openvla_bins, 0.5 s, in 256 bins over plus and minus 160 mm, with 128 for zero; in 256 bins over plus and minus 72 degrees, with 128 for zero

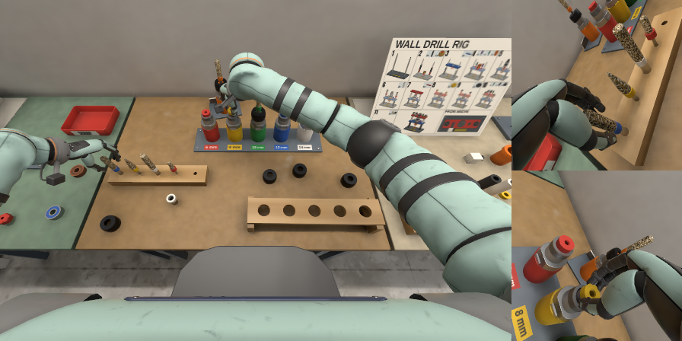R -75 -186 627, 2 45 89, -50 -77 40, 17, tips 14 24 104, 19 53 105, 5 54 105. L -422 -21 590, 1 49 87, -50 76 -42, 30, tips 12 -18 105, 20 -60 105, 5 -60 105. Base. Head 0 56. Camera 1396, 0 -49 -87

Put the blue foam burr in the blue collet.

128 130 133 128 128 128 7 128 128 128 128 128 128 128 128 128 128 132 135 128 128 128 69 128 125 128 128 130 128 128 130 128 128 128 128 128 128
